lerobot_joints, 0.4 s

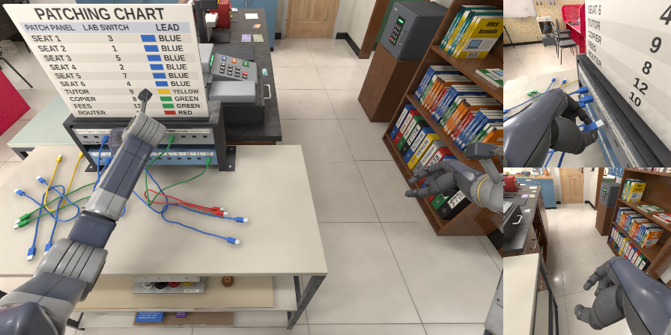R joints 77 35 -40 113 47 -90 32, 458 -371 1058, 28 45 -85, 85 -53 0, 15, tips 15 25 124, 15 68 125, 6 43 74, -10 40 66, -22 39 59. L joints 27 51 -44 68 -14 -83 111, 682 359 995, 58 3 -81, -2 -100 -6, 1, tips 18 -37 124, 16 -61 125, 7 -45 63, -10 -43 55, -22 -42 50. Torso joints 633. Base. Head 0 47. Camera 113 -1 1494, 68 0 -73, 0 -100 0
{"right_j1.pos": 76.5, "right_j2.pos": 34.6, "right_j3.pos": -40.2, "right_j4.pos": 113.2, "right_j5.pos": 46.9, "right_j6.pos": -90.5, "right_j7.pos": 32.4, "right_grip.pos": 16, "right_thumb_x.pos": 15.4, "right_thumb_y.pos": 25.4, "right_thumb_z.pos": 124.4, "right_index_x.pos": 15.3, "right_index_y.pos": 67.9, "right_index_z.pos": 125.5, "right_middle_x.pos": 6.1, "right_middle_y.pos": 43.0, "right_middle_z.pos": 73.9, "right_ring_x.pos": -9.8, "right_ring_y.pos": 40.2, "right_ring_z.pos": 65.8, "right_little_x.pos": -21.5, "right_little_y.pos": 39.1, "right_little_z.pos": 59.2, "left_j1.pos": 26.8, "left_j2.pos": 50.5, "left_j3.pos": -43.7, "left_j4.pos": 67.5, "left_j5.pos": -13.7, "left_j6.pos": -82.8, "left_j7.pos": 111.0, "left_grip.pos": 1, "left_thumb_x.pos": 17.7, "left_thumb_y.pos": -37.3, "left_thumb_z.pos": 124.3, "left_index_x.pos": 15.8, "left_index_y.pos": -61.1, "left_index_z.pos": 125.1, "left_middle_x.pos": 6.5, "left_middle_y.pos": -45.2, "left_middle_z.pos": 62.5, "left_ring_x.pos": -10.3, "left_ring_y.pos": -42.9, "left_ring_z.pos": 55.5, "left_little_x.pos": -22.0, "left_little_y.pos": -41.9, "left_little_z.pos": 50.3, "t1.pos": 633.1, "forward.pos": 0.0, "left.pos": 0.0, "turn_left.pos": 0.0, "pan.pos": 0.0, "tilt.pos": 47.0}

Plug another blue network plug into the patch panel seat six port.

{"right_j1.pos": 76.5, "right_j2.pos": 34.6, "right_j3.pos": -40.2, "right_j4.pos": 113.1, "right_j5.pos": 46.9, "right_j6.pos": -90.4, "right_j7.pos": 32.4, "right_grip.pos": 16, "right_thumb_x.pos": 15.5, "right_thumb_y.pos": 25.3, "right_thumb_z.pos": 124.4, "right_index_x.pos": 15.1, "right_index_y.pos": 67.2, "right_index_z.pos": 125.1, "right_middle_x.pos": 6.1, "right_middle_y.pos": 43.1, "right_middle_z.pos": 74.0, "right_ring_x.pos": -9.8, "right_ring_y.pos": 40.1, "right_ring_z.pos": 65.8, "right_little_x.pos": -21.3, "right_little_y.pos": 39.2, "right_little_z.pos": 59.2, "left_j1.pos": 28.3, "left_j2.pos": 49.5, "left_j3.pos": -43.9, "left_j4.pos": 69.1, "left_j5.pos": -12.4, "left_j6.pos": -80.3, "left_j7.pos": 107.9, "left_grip.pos": 0, "left_thumb_x.pos": 16.9, "left_thumb_y.pos": -49.0, "left_thumb_z.pos": 120.3, "left_index_x.pos": 17.4, "left_index_y.pos": -49.0, "left_index_z.pos": 120.9, "left_middle_x.pos": 6.5, "left_middle_y.pos": -45.3, "left_middle_z.pos": 62.8, "left_ring_x.pos": -10.5, "left_ring_y.pos": -43.0, "left_ring_z.pos": 55.1, "left_little_x.pos": -21.4, "left_little_y.pos": -41.5, "left_little_z.pos": 50.7, "t1.pos": 633.1, "forward.pos": 0.2, "left.pos": 0.0, "turn_left.pos": 0.0, "pan.pos": -0.2, "tilt.pos": 46.9}
